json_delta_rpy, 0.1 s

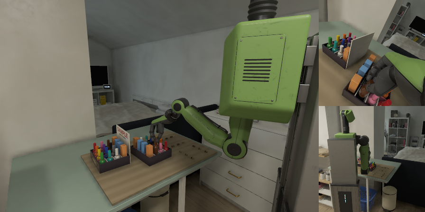R 458 -143 952, 8 18 -98, 97 -23 3, 7, tips 15 36 124, 23 57 125, 6 58 125, -10 43 56. Base. Camera 41 558 1310, 48 -85 -22, -87 -49 0

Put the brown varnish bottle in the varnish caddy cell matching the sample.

{"arm": {"position": {"x": -0.4, "y": 0.1, "z": -4.9}, "rotation": {"roll": -0.3, "pitch": 0.1, "yaw": 0.3}, "grip": 0.00}}
